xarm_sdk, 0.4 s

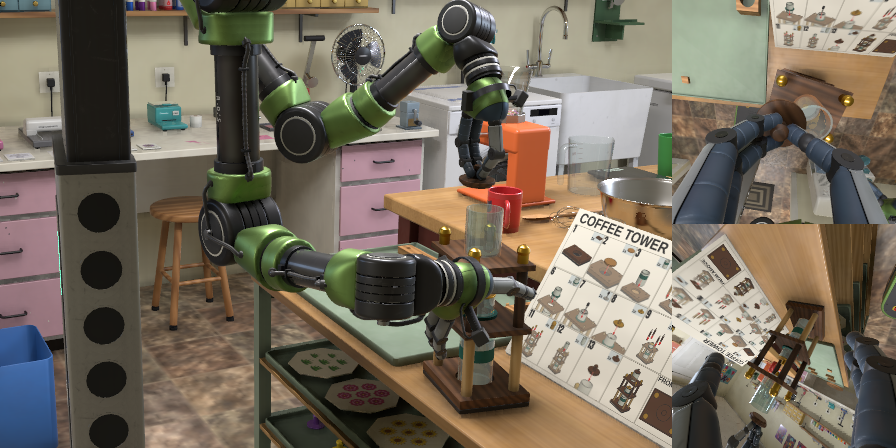R 379 -442 225, 57 54 -62, -81 22 -55, 126, tips 0 -75 146, 12 74 147, -12 74 147. L 487 -180 377, 0 7 -100, 17 -98 -7, 1, tips 0 9 144, 12 -10 146, -12 -6 145. Base. Camera -198 -1606 725, 28 92 -27, 96 -29 2
right.set_servo_cartesian([378.9, -442.2, 225.5, -138.7, 33.8, -79.1])
right.set_gripper_position(850)
right.move_thumb(0.0, -74.9, 145.6)
right.move_index(11.5, 73.6, 146.7)
right.move_middle(-11.5, 73.6, 146.7)
left.set_servo_cartesian([486.9, -179.6, 376.8, -176.2, -0.5, 9.9])
left.set_gripper_position(5)
left.move_thumb(0.0, 9.4, 144.2)
left.move_index(11.5, -10.4, 145.9)
left.move_middle(-11.5, -6.4, 145.4)
base.move(0.0, 0.0, 0.0)

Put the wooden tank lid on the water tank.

right.set_servo_cartesian([378.9, -442.3, 225.5, -138.7, 33.8, -79.1])
left.set_servo_cartesian([478.9, -220.0, 368.8, -176.5, -0.5, 9.9])
left.set_gripper_position(1)
left.move_thumb(0.0, 4.7, 142.5)
left.move_index(11.5, -5.5, 144.0)
left.move_middle(-11.5, -2.8, 143.8)
